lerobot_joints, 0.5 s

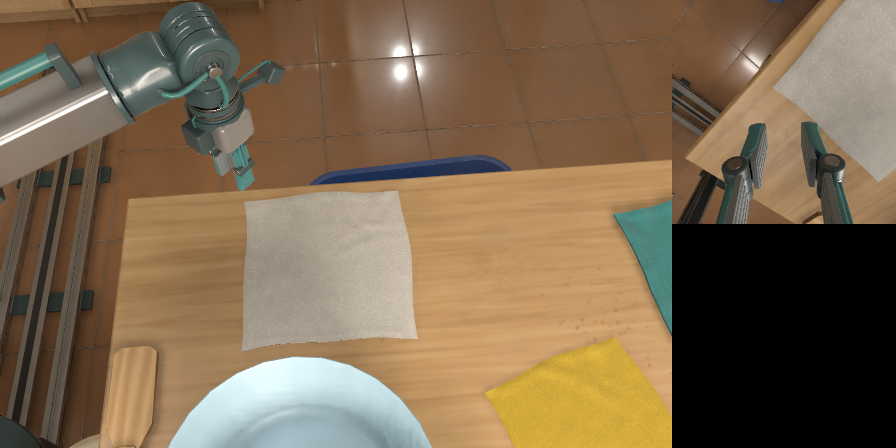R joints -25 96 155 134 0 -96 -21, 726 311 109, 0 -1 -100, 72 -70 0, 28. Torso joints 629. Camera 854 -212 823, 1 51 -86, 100 -7 -3
{"j1.pos": -24.8, "j2.pos": 96.0, "j3.pos": 154.6, "j4.pos": 134.4, "j5.pos": -0.2, "j6.pos": -96.2, "j7.pos": -20.9, "grip.pos": 29, "t1.pos": 628.8}

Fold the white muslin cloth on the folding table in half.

{"j1.pos": -25.8, "j2.pos": 92.7, "j3.pos": 152.9, "j4.pos": 133.0, "j5.pos": -1.1, "j6.pos": -92.2, "j7.pos": -19.9, "grip.pos": 29, "t1.pos": 628.8}
